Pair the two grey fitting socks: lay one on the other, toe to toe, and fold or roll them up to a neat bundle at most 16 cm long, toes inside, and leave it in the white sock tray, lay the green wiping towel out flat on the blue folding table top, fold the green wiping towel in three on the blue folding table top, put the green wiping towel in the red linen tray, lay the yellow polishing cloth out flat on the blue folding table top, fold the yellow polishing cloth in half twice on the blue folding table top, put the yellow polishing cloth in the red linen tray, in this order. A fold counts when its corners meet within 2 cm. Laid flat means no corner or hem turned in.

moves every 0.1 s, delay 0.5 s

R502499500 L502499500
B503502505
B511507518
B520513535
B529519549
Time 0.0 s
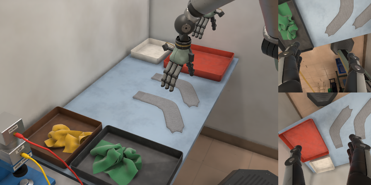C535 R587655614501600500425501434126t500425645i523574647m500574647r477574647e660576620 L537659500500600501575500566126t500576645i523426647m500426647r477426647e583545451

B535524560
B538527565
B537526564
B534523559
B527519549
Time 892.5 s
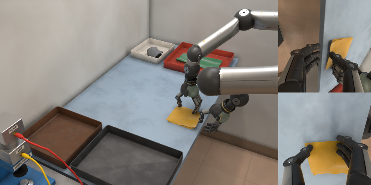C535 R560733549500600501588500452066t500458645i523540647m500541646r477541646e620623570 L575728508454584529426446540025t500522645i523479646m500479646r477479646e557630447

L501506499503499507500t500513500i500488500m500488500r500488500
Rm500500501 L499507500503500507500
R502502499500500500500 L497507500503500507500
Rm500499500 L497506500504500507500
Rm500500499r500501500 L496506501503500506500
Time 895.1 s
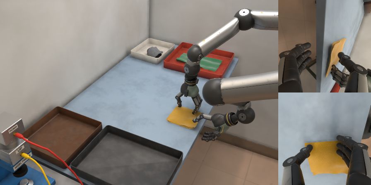C535 R560733549500600500588500452066t500457644i523540647m500541646r477541646e620623570 L571736508433564536444423532074t500547645i523455646m500455646r477455647e565646454

L503502499
L502503498e499498499
L502503499
L503503499
Rr500501500 L503503499
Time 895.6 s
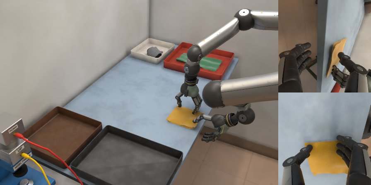C535 R560733549500600500588500452066t500457645i523540647m500541646r477541647e620623571 L571737508432564536444423531074t500547645i523455646m500455646r477455647e565647452

L503503499
L503502499
L503502498
L502501499
L502500500
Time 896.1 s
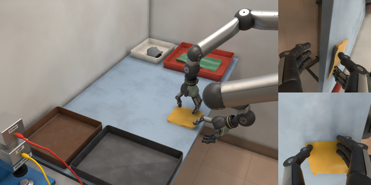C535 R560733549500600500588500452066t500457645i523540647m500541647r477541647e620623571 L572739508432564536444423531074t500547645i523455646m500455646r477455647e565648452

hold
hold
hold
Rr500501500 L501500499
hold
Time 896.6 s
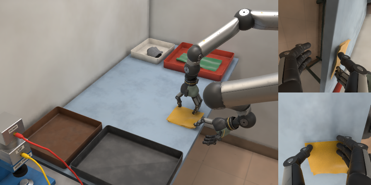C535 R560733549500600500588500452066t500457645i523540647m500541647r477541647e620623571 L573741507432564536444423531074t500547645i523455646m500455646r477455647e565648453

Rt500500499 L501500500
L502501500
L502501500
L502501500
L502501499
L502501499
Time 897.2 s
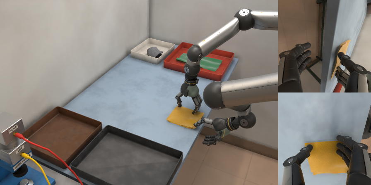C535 R560733549500600500588500452066t500457645i523540647m500541647r477541647e620623571 L573741507432564536444423531074t500547645i523455646m500455646r477455647e565648453

Rt500500501 L502501499
hold
L501501499
Rm500499500 L501501500
hold
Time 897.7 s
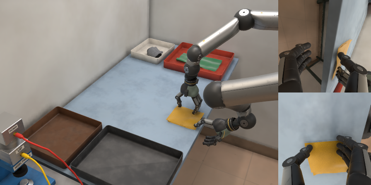C535 R560733549500600500588500452066t500457644i523540647m500541646r477541646e620623570 L573742507432564536444423531074t500547645i523455646m500455646r477455647e566648454

hold
Rt500501500 L501500499t500499500
hold
hold
R502498500 L501497500t500498500
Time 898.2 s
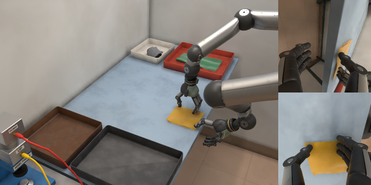C535 R560733548500600500588500452066t500457645i523540647m500541646r477541646e620623571 L573743507432564536444423531076t500548645i523455646m500455646r477455647e566648455

R501495500 L501495500
R501492500m500500501 L501494499
R501490499m500501500r500499500 L501493499
R501489499 L502493500t500500501
R501491499t500499500 L502495500t500501500
R501494499 L501497500
L501498500500500500500
R501499500
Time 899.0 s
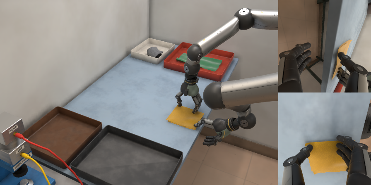C535 R560731549500600500588500452065t500458645i523540647m500541647r477542647e620621571 L573742507432564536444423531075t500547645i523455646m500455646r477455647e565649452

hold
Lt500499500
Le497499495
Le495499488
Le495498487
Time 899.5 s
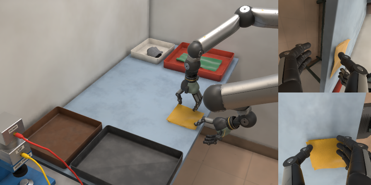C535 R560728548500600500588500452067t500457645i523540647m500541647r477541647e620620572 L573740507432564536444423531075t500548645i523455646m500455646r477455647e565650451

Le495496490
Le495495491
hold
R502498500t500498500i500503500m500502500r500502500 Le496495495
R504496499501500502500t500496500i500505500m500504500r500504500 L501498501
R507493497502500504500t500496500 L500498500
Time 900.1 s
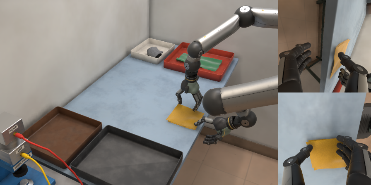C535 R560728548500600500588500452067t500457645i523540647m500541647r477541647e620620572 L573740507432564536444423531075t500547645i523455646m500455646r477455647e563651444

R511489494502500505500r500503500 L500497500
R515488493503500506500 L500496500500501500500
R516489492504500507500 L500496501
R516491492504500507500 L499497501
R516495492504500508500 L499497500501501499500
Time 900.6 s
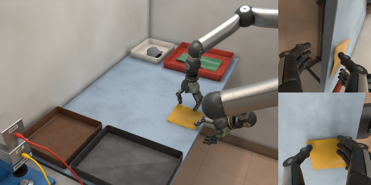C535 R561726548497600502588503452072t500455645i523544647m500544647r477544647e622619574 L573740507432564536444423531075t500547645i523455646m500455646r477455647e562650441

R516498492505500508500 L499497500
R517500492505500508500 L499497501
R518501490504500509500 L499497500
R518501490504500509500 L499497500
R518501491504500508500e499501498 L499498501500501500500
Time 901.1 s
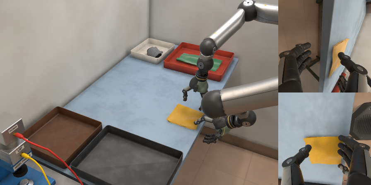C535 R568722544486599508586516452074t500453645i523545647m500545647r477545647e627615582 L572739508433564537444423531075t500547645i523455646m500455646r477455647e561647441

R518502491505500508500 L499498501
R517502490505500509500 L499499501
R516503490505500510500 L498499501501500500500
R514504491506499511500 L498498501
R512509492506499512500 L498499501
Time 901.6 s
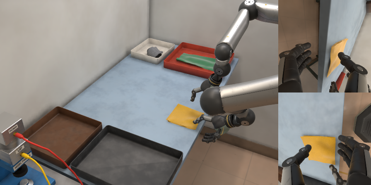C535 R577722540470594516582534455074t500453645i523545647m500545647r477545647e628616583 L571737508434565538443424531075t500547645i523455646m500455646r477455647e560645442

R511513493505499512500 L499500501
R510515494505499511500 L499499502
R508516495505500511500 L498499502
R505516497504500511500 L498500501
R501516499504499510500 L498500501
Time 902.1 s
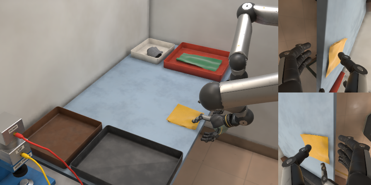C535 R584724535453585525575553460074t500453645i523545647m500545647r477545647e624622577 L570737509434564539444423531075t500547645i523455646m500455646r477455647e560642444

R495515501505499509500e502523491 L498499502
R491513502504500507500 L498499502
R489509504502501504500 L498499502
R488504506501500502500 L499499501
R490501506e493483498 L500499501
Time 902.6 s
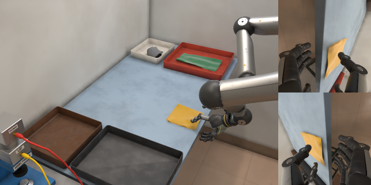C535 R587732533437571531562570465074t500453645i523545647m500545647r477545647e622636568 L569737510434564539444423531075t500547645i523455646m500455646r477455647e560641445

R493498504
R498498502 L501500500
hold
hold
hold
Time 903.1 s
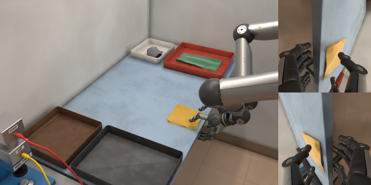C535 R581738536430563534556577470074t500453645i523545647m500545647r477545647e620636565 L567737511434564539444423531075t500547645i523455646m500455646r477455647e560641445

hold
hold
hold
hold
hold
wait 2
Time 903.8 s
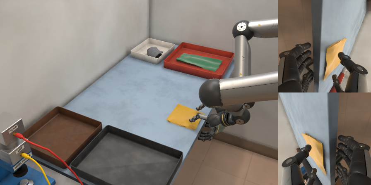C535 R580737536431564534556577470074t500453645i523545647m500545647r477545647e620635565 L567737511434564539444423531075t500547645i523455646m500455646r477455647e560641445

hold
R501501500e501500502 L500500500
R500502500 L500501500
R501503499e502502503 L500503500
R501503499 L501504500
R502504499 L501505501
R502505499 L501505501
R502505498 L500504500
R501504499 L500504501
R501503500 L501503501
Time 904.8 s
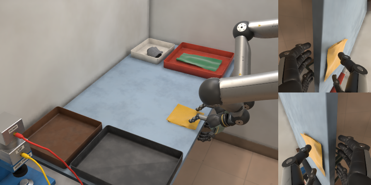C535 R580739536431564534556577469074t500453645i523545647m500545647r477545647e621636567 L567739511434564539444423531075t500547645i523455646m500455646r477455647e560640447

R501502500 L501502500
L501501500
hold
hold
hold
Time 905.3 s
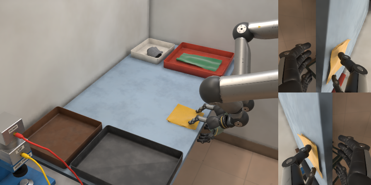C535 R580742536431564534556577470074t500453645i523545647m500545647r477545647e620637565 L567742512434564539444423531075t500547645i523455646m500455646r477455647e561641450

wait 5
R501500499 L500500500
hold
Rt500499500 L501500500
R501500500 L501501500
R501501500
hold
Rt500501500
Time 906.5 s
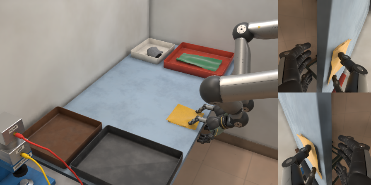C535 R580742536431564534556577470075t500453645i523545647m500545647r477545647e620637564 L567742512434564539444423531075t500547645i523455646m500455646r477455647e561641450

hold
Rt500502500
hold
hold
Rt500502500 L501500500
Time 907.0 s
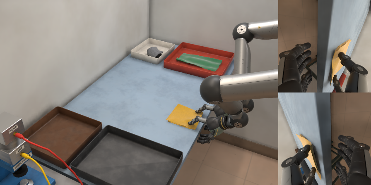C535 R580743536431563534556577470076t500452645i523545647m500545647r477545647e620637564 L567743512434564539444423531076t500548645i523455646m500455646r477455647e561641451

Rt500503500
R501500499
hold
L501501500t500498500
hold
Rt500504501
Lt500497501
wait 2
R502501499t500504500 L501500499t500496500
R504500498 L503500498t500496500
R506500497t500505500 L505500497
R506500497 L506501497t500495500
R506500497 L507500496
R507500497t500506499 L507500496
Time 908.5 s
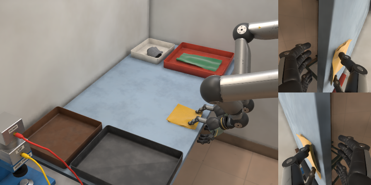C535 R580743536430563534555578470076t500452645i523545647m500545647r477545647e620638564 L567743512434564539444423531076t500548645i523455646m500455646r477455647e561641451

R507500497 L506501497
R506500497 L506500497
R506500497 L506500497t500494500
R507501497 L506501496
R507500497 L506501496
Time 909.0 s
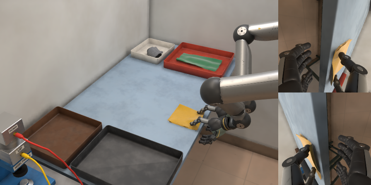C535 R582743535430563534556577470075t500452645i523545647m500545647r477545647e622641565 L570743510434564539444423531076t500548645i523455646m500455646r477455647e562642450

R506500497 L507500496
R506500497 L507500497
R507500496 L506501497t500494499
R507500496 L506501497
R506500497t500505501 L506500496
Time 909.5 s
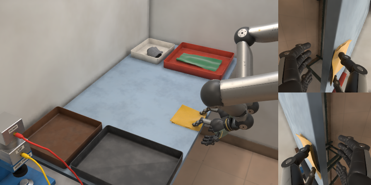C535 R585743533430563534556577470075t500453644i523545647m500545647r477545647e624644567 L572743509434564539444423531076t500548645i523455646m500455646r477455647e562644449

R506500497 L506500496t500494500
R507500497 L506501497
R506500497 L505501497
hold
hold
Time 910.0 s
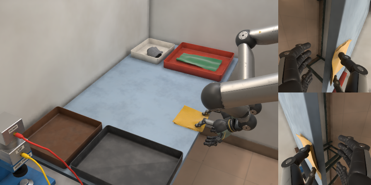C535 R588743532431563534556577470075t500453644i523545647m500545647r477545647e627648568 L575743507434564539444423531075t500547644i523455646m500455646r477455647e562646447

hold
R501499500 L501499500t500494501
R501497499t500505500 L501497500
R501494499 L501495500
R501492499 L501492500
R501491499500501501500t500499500 L501491500500500501500t500498500
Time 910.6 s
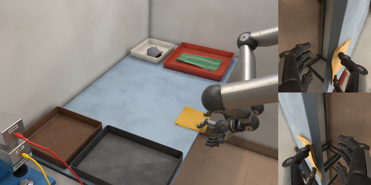C535 R589743531430563534556577470075t500453645i523545647m500545647r477545647e629651569 L576743506434564539444423531075t500547644i523455646m500455646r477455647e562647447

R501491500501501502500t500497500e512507510 L500492499501500502500t500503500
R500491500502500503500t500496500 L499492500502501503500t500504499
R499491501502500504500 L498492502502501503500t500505499
R498492501501500504500 L497493503501500503500t500503500
R497492501501500503500 L498493502501500503500t500502500
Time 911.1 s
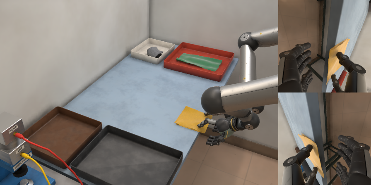C535 R589740531431563534555577469071t500457645i523545647m500545647r477545647e633653572 L577740506434564539444423531070t500542645i523455646m500455646r477455647e562648443

R497493500501500502500 L498495501501500502500
R499496500501500502500 L499496501501500502500
hold
hold
hold
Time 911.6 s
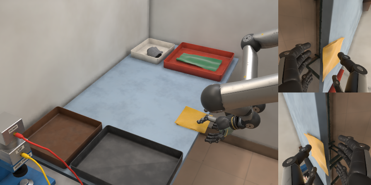C535 R588735532427558536551581471074t500453645i523545647m500545647r477545647e637656575 L575736507431559541448420529074t500547645i523455646m500455646r477455647e562646445

Rt500501500i500498500m500498500r500498500 Lt500498500i500502500m500502500r500502500
Rt500505500i500495500m500495500r500495500 Lt500495500i500506500m500505500r500505500
Rt500508500i500491500m500491500r500491500 Lt500491500i500509500m500509500r500509500
Rt500511500i500489500m500489500r500489500 Lt500489500i500511500m500511500r500511500
Rt500511500i500488500m500488500r500488500 Lt500488500i500512500m500512500r500512500
Rt500511500i500488500m500488500r500488500 Lt500488500i500512500m500512500r500512500
Rt500512500i500488500m500488500r500488500 Lt500488500i500512500m500512500r500512500
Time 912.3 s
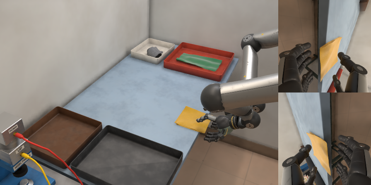C535 R587735532426557537550582472072t500454645i523544647m500544647r477544647e637656575 L575735508430558542450418529072t500546645i523456646m500456646r477456646e562646445

Ri500494500m500494500r500497500 Lt500494500i500503500m500503500r500503500
Rt500505499r500498500 Lt500495499i500502500m500502500r500502500
Ri500499500m500499500r500498500 Lt500499500i500501500m500501500r500501500
Rt500504500i500496500m500496500r500495500 Lt500496500i500505500m500505500r500505500
Rt500503500i500499500m500499500r500498500 Lt500498500i500501500m500502500r500502500
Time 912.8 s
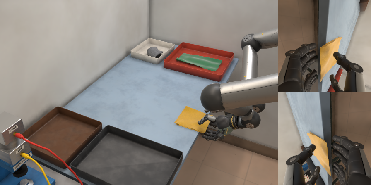C535 R587735532426557537550582472041t500468645i523527647m500527647r477527647e637656575 L575735508430558542450418529041t500531645i523473647m500472647r477472647e562646445

Rt500507498i500497499m500497499r500497499 Lt500495499i500502500m500502500r500502500
Rt500502500i500498500m500498500r500498500 Lt500499500i500501500m500501500r500501500
Rt500502500 Lt500499500i500501500
Rt500505499i500497500m500497500r500496500 Lt500495499i500503499m500503499r500503499
Rt500500501i500500501m500500501r500499500 Lt500500501i500501500m500501500r500501500
Ri500501500m500501500r500501500 Lt500496499i500502500m500502500r500502500
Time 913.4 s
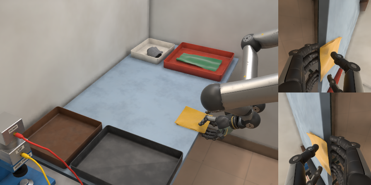C535 R587735532426557537550582472029t500476645i523523646m500522646r477522647e637656575 L575735508430558542450418529030t500525645i523477647m500477647r477477647e562646445

Ri500501500m500501500 Lt500501501i500500501m500500501r500500501
Rr500501500
Rt500499500
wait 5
R500498500t500504500i500497500m500497500r500496500 Lt500496500i500504500m500505500r500505500
Rt500506500i500495500m500495500r500495500 Lt500494500i500506500m500506500r500506500
R499499500r500495500 L501498499i500506500m500506500r500506500
R499499501t500506500i500495500m500495500r500495500 Lt500494500i500506500m500506500r500506500
Rt500506500i500495500m500495500r500495500 Lt500494500i500506500m500506500r500506500
Rt500505500i500495500m500495500r500495500 Lt500494500i500506500m500506500r500506500
Rt500506500i500495500m500495500r500495500 L501499500t500494499i500506499m500506499r500506499
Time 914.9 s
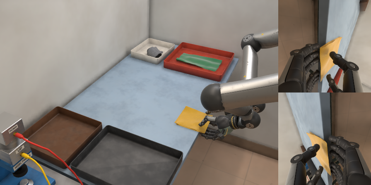C535 R587734532426557537550582472022t500480645i523519647m500519647r477518647e637656575 L575735508430558542450418529021t500521645i523481647m500482647r477482647e562646445

Rt500506500i500495500m500495500r500495500 Lt500494499i500506499m500506499r500507499
Rt500505500i500495500m500495500r500495500 Lt500494500i500506500m500506500r500506500
Rt500506500i500495500m500495500r500494500 Li500505500m500505500r500505500
Rt500506500i500495500m500494500r500494500 Lt500499500i500505500m500506500r500506500
Rt500505499i500495500m500493499r500494500 Li500506499m500508498r500506499
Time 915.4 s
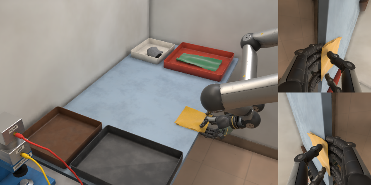C535 R586734532426557537550582472008t500487645i523513647m500513647r477512647e636655575 L575735508430558542450418529007t500514645i523489647m500489647r477489647e561646445

Rt500502498i500494499m500494498r500493499 Lt500492496i500504498m500506497r500504498
Rt500506498i500499500r500497499 Lt500486494i500505497m500507496r500505497
Rt500511496i500497499m500492497r500496498 Lt500483493i500505497m500508496r500506497
Ri500498498
Rr500496498
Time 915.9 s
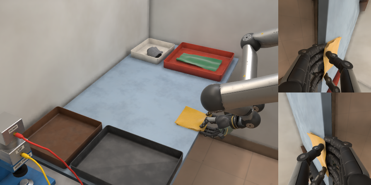C535 R587734532426557537550582472003t500490647i523506647m500510649r477506648e636655575 L575735508430558542450418529002t500513647i523495647m500492648r477495648e561646445

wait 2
R502498499 L502498499
R503497498t500511495i500498500m500491496 L502497499
R503495497t500512495r500495498 L503495499501499500500
R503493498501500500500t500513494m500490496r500495497 L503493499
R503492499500500499500t500514494i500498499 L502492499500500499500
R501491499m500489495r500494497 L501492500
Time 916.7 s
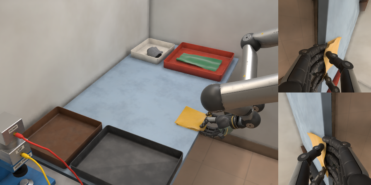C535 R587734532426557537550582472002t500490647i523503645m500510649r477504647e636655575 L575735508430558542450418529002t500512646i523496646m500492648r477497647e561646445

R500491499499500498500t500515493i500498499m500488495 L500492500499500499500
R500492499e505497508 L500491500499500498500
R500491500499500499500 L500491500
R500491500499499499500 L500492500499500499500
R500493500 L499493500499500499500
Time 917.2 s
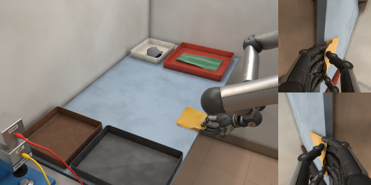C535 R588731532427558537551582472002t500492646i523501645m500511649r477503647e642659578 L576732507430559542449419528002t500512646i523496646m500492648r477497647e561647441

R500494499500500499500 L500495500
L500497499
hold
hold
hold
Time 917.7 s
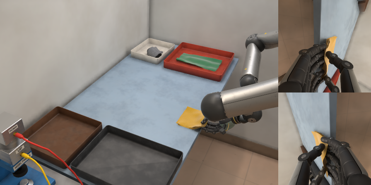C535 R587728532429560535553580471002t500492646i523499644m500512649r477503647e645658582 L575728507432561540446421530002t500512646i523496647m500492648r477497647e560648434

hold
Le498496499
Le497493499
R501499500 L501499500e497492500
L501499500
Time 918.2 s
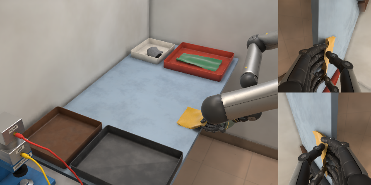C535 R587727532429561536554579471002t500492646i523499644m500512649r477503646e647660582 L575727507432561541446421530002t500512646i523496647m500492648r477497647e560648433

Le497492502
Re496494501
Re494488505
Re494485507
Re495485507
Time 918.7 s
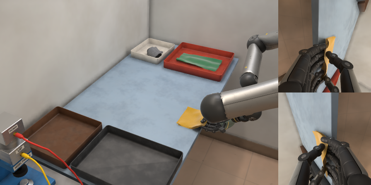C535 R587727532429561536554579471002t500492646i523499644m500512649r477503647e647660582 L575727507432561540446421530002t500512646i523496647m500492648r477497647e559646433

Re495485506
Re495486506
Re495487505
Re495488504
Re495489503
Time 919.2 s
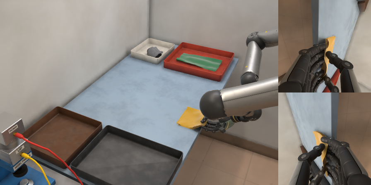C535 R587727532429561536554579471002t500492646i523499644m500512649r477503647e646656585 L575727508432561540446421530002t500512646i523496647m500492648r477497647e558644434

hold
R500497499e500494504 L500497500500500499500
R500494499499500499500 L500494501499500498500
R499491500498500498500 L500491501499500497500
R499489500498500497500 L498488501499500497500
